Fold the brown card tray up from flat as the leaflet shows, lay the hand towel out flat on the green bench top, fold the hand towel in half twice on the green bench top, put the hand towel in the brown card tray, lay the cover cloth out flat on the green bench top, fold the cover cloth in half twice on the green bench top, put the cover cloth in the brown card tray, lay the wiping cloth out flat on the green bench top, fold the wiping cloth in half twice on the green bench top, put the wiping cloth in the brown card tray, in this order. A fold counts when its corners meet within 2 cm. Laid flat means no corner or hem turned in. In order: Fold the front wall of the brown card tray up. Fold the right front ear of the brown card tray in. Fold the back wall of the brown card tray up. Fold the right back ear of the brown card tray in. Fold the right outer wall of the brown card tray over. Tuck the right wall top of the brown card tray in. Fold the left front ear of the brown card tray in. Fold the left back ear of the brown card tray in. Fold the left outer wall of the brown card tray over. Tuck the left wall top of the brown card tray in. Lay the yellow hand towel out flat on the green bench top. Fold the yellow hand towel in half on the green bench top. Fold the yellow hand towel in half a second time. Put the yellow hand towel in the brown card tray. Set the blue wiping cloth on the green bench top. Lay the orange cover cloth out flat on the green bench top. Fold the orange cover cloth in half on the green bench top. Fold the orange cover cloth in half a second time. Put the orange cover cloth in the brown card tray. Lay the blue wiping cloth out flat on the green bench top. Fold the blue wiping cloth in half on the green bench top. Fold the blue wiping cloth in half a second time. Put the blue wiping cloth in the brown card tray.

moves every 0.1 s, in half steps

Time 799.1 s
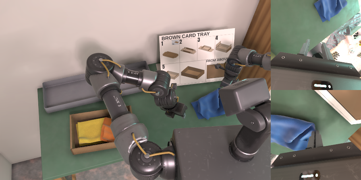C552 R619793476500600500558500582002e648691432 L547760417538591518582476448040e463678415

hold
hold
L498500499
hold
hold
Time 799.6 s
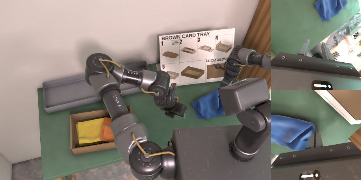C552 R619793476500600500558500582002e649691432 L546760417538591518582476448040e463678415

hold
hold
R500506500500500500522 L503502503502502501500
R498510499 L505504504503506503500
R498510499 L507506504502508504500
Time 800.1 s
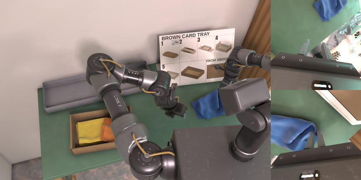C552 R619795476500600500558500582018e648692432 L547760417537591518581478446040e464678416

R500502500 L507506504502508504500
R500488500500502500500 L507506504502508504500
R500476500500506500500 L507506504503510505500
R498470499500508500500 L510506504503510505500
